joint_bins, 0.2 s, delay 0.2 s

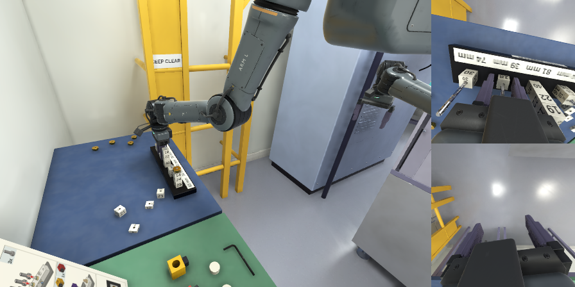R joints -20 8 5 125 32 -108 27, 300 -341 197, 0 0 -100, -87 -50 0, 94. L joints 9 10 38 67 -11 -80 -100, 398 535 39, 0 0 -100, -95 -31 0, 40. Torso joints 668. Base. Camera -393 458 538, 85 -17 -50, -18 -98 3

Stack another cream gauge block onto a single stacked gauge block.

128 128 128 128 128 128 128 255 127 126 130 138 126 119 129 108 128 128 128 128
